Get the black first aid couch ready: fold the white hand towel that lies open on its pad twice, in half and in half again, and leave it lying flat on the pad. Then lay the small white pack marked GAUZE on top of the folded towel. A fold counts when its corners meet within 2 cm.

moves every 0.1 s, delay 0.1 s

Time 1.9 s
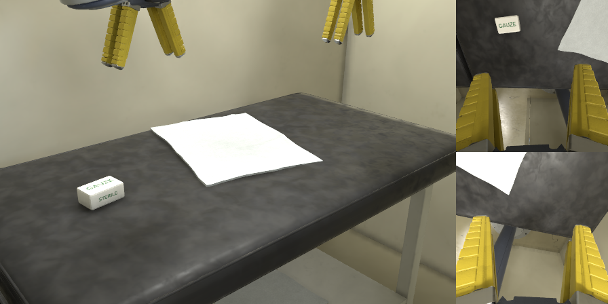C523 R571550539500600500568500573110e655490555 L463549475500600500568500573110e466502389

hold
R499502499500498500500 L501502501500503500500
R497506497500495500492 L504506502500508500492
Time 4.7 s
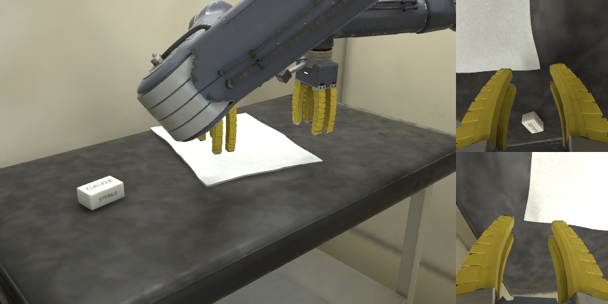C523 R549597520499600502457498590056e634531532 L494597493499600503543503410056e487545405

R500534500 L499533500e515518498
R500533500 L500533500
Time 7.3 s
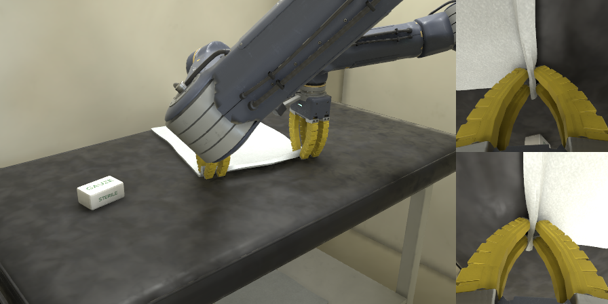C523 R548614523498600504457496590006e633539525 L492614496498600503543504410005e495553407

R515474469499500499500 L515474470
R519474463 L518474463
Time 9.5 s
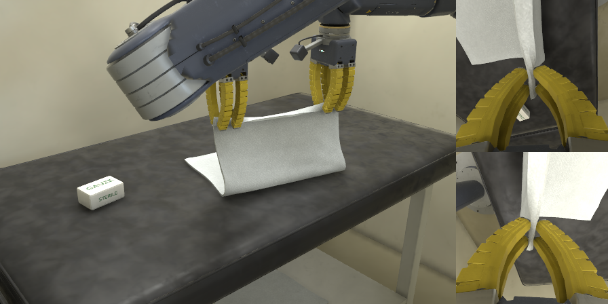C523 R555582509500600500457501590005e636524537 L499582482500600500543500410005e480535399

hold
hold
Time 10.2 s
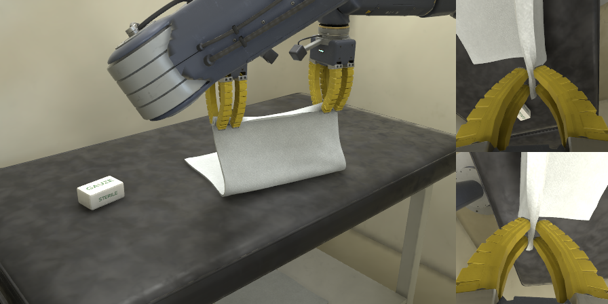C523 R555582509500600500457500590005e636524537 L499582482500600500543500410005e480535399

R497510513 L497510512
R495518523 L495518522
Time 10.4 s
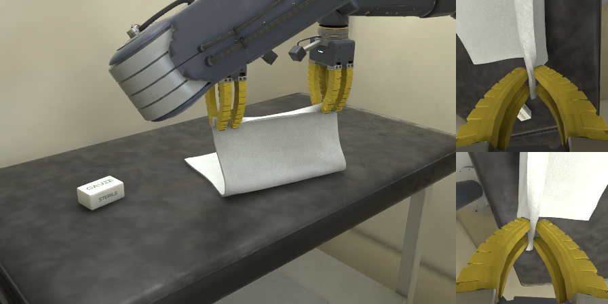C523 R555583510500600500457500590005e636525537 L499583483500600500543500410005e480536399

R492524529 L493524529500499500500e517521524
R490529534 L491529533e521524528
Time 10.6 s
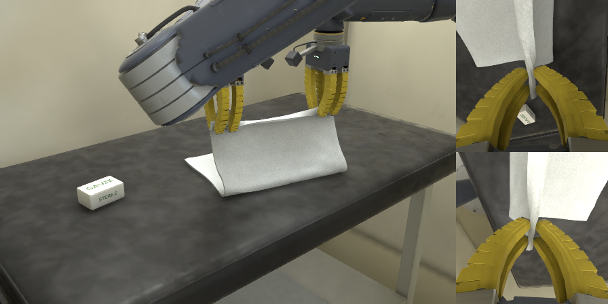C523 R554588515501600499457501590005e637527536 L498588488500600500543499410005e482538403

R489532534501499501500 L489531534
R488532533 L488532533
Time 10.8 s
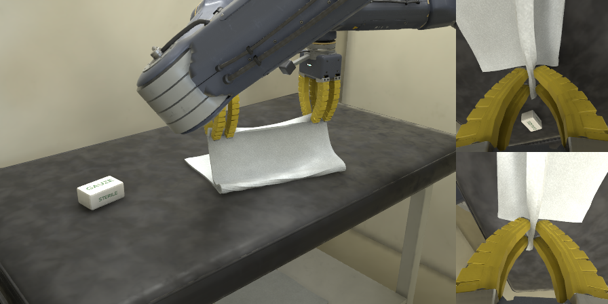C523 R551594523501600499457501590004e636530534 L495594495501600499544499410005e486543409

R489532531501500501500 L488532531
R489529527 L489529526
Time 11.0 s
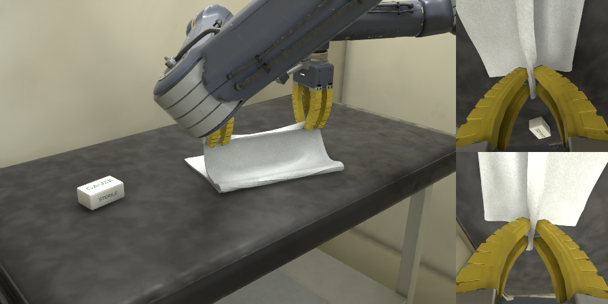C523 R549601529501600499456501590004e635532531 L493601502501600499544498410005e491547415

R490525522 L490525522
R491521519 L491522519
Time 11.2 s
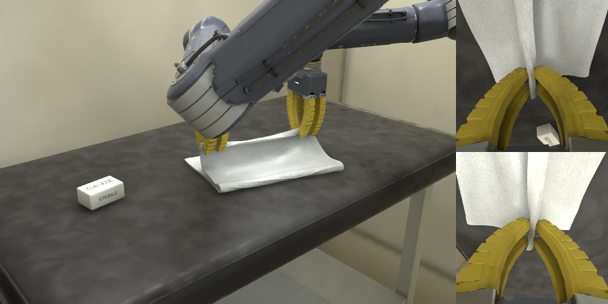C523 R547607535501600499457502590005e632534529 L491607508501600499544499410005e494550421

R492518518 L491518518
R492514515 L492513515
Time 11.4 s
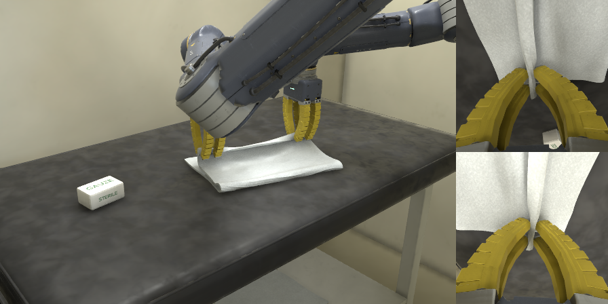C523 R545611539501600499457501590005e629535526 L489611511501600499544499410005e497551425

R493509512501500501527 L494508512501500501527
R496503507 L497503507
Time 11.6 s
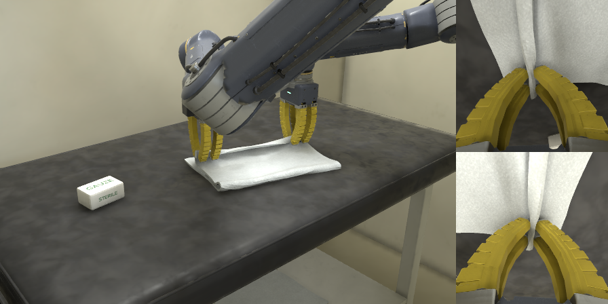C523 R543614541501600499457501590005e626535524 L487614514501600499544499410005e499551429

hold
L500500500
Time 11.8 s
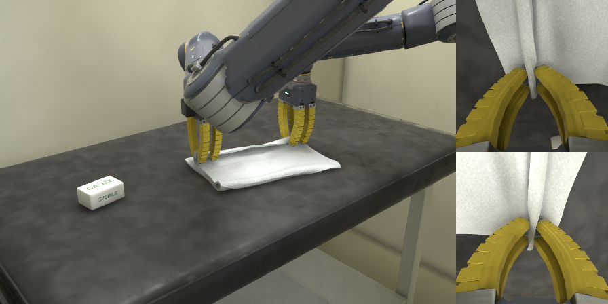C523 R543614543500600499457501590014e624535523 L487614516500600500544500410016e499551431

R500500500
R500501500
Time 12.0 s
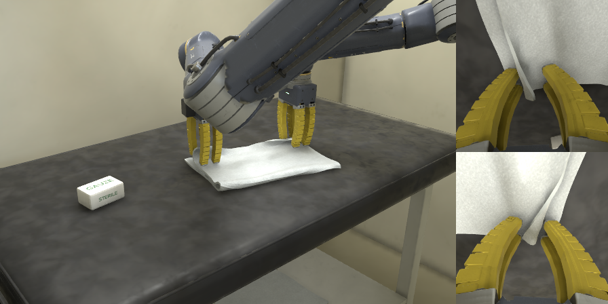C523 R543614543500600500457500590033e624535523 L487614516500600500544500410034e499551430

hold
hold
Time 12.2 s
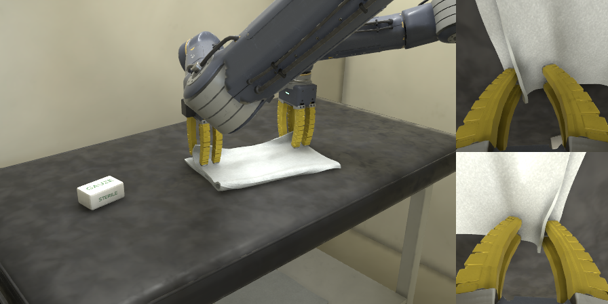C523 R543614543500600500457500590033e624535523 L487614516500600500544500410034e499551430

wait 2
R498502505 L497502505
R495503511 L494504511
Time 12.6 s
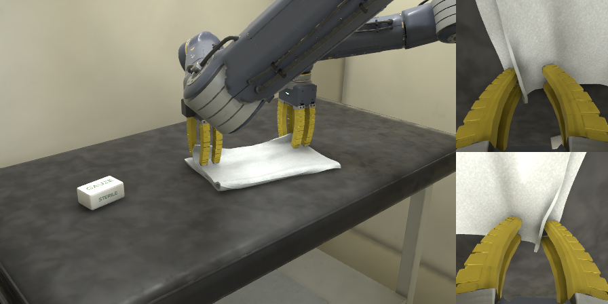C523 R543614543500600500457500590033e624535523 L487614516500600500544500410034e499551430

R492503517 L492503516
R491499518500500500511 L492500517500500500510
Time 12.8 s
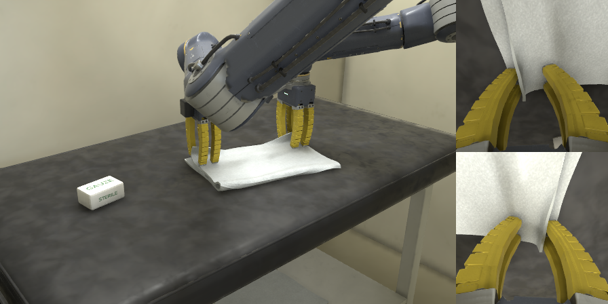C523 R542615545500600500457500590033e622534522 L486615518500600500544500410034e500551433

R492491515 L493492516
R496483510501500500519 L495484510500500500519
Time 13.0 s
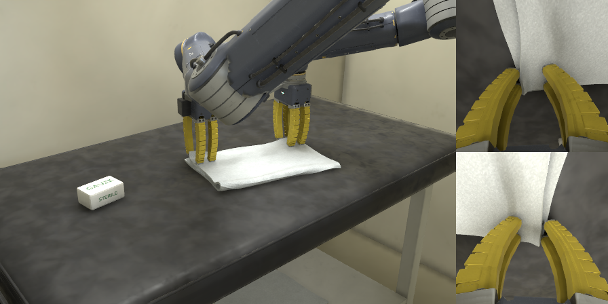C523 R540615549500600499457501590033e617531520 L484615521500600500544500410034e501549437

R505474503 L499474501500497501500e495496499
R515469497501500500518 L503470493500492501515
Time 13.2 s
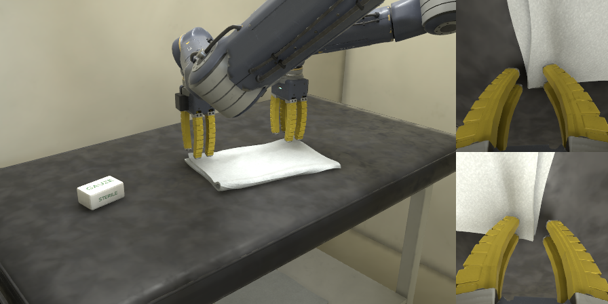C523 R539612551500600500457500590047e616529521 L483612524500600500544500410041e501547440

R528467494500500500500 L504475488500488500500
R538469493499500500515 L504485486500485499500
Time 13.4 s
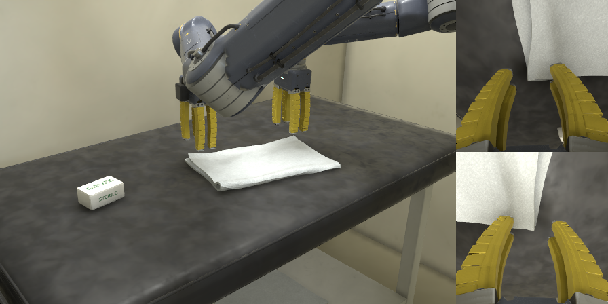C523 R542605550500600501457499590062e623529526 L484606523499600500548500412057e499547438

R546473496 L506492484500481499500
R550476499499500499514 L506495481500476499500
